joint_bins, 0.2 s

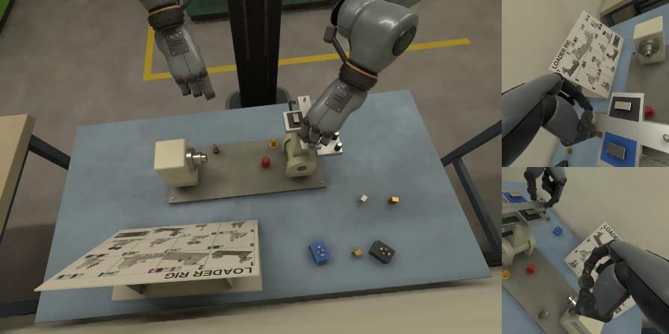R joints -35 137 34 116 -80 32 -142, 496 -171 320, 0 0 -100, 97 26 0, 10, tips 17 28 108, 25 63 109, 6 45 64, -14 43 56. L joints 68 59 -65 106 75 -53 17, 616 65 278, 0 0 -100, -68 73 0, 9, tips 17 -28 123, 25 -62 125, 6 -44 65, -13 -41 58. Torso joints 686. Base. Camera 881 -76 752, -40 -1 -92, 10 99 -5

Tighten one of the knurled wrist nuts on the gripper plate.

128 128 128 128 128 128 128 0 128 128 128 128 128 128 128 128 128 128 128 128 129 120 137 107 176 120 47 0 128 128 128 128 128 128 128 128 128 128 128 128 128 128 128 128
